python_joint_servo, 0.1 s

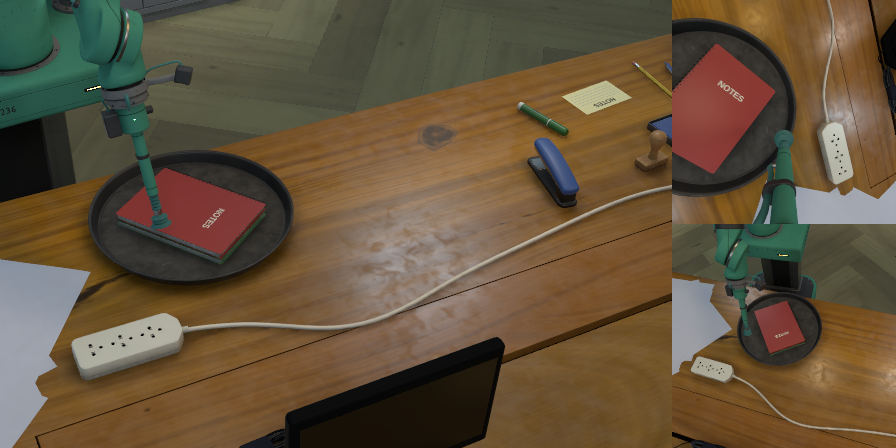R joints -7 6 28 107 -5 22 100, 586 68 101, 31 5 -95, 94 -17 30, 40. Torso joints 530. Camera 1750 -346 1148, -64 41 -65, 51 86 4
arm.servo_j([-0.125, 0.108, 0.497, 1.875, -0.080, 0.391, 1.748])
arm.gripper.move(0.040)
torso.move(0.530)

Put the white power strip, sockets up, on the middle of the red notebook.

arm.servo_j([-0.047, 0.161, 0.495, 1.814, -0.047, 0.339, 1.550])
